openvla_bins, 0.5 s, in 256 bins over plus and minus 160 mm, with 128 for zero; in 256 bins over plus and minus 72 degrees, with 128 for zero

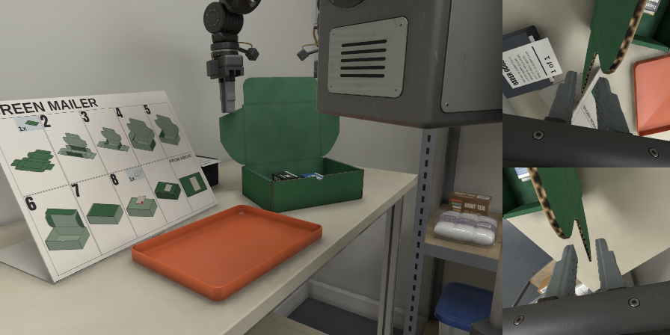R 224 -178 1101, 4 99 16, -41 -13 90, 22. L -57 -147 978, 4 99 16, 41 13 -90, 22. Base. Camera 308, -1 -97 -23

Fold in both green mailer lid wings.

128 140 130 128 128 128 0 129 140 130 128 128 128 0 128 128 128
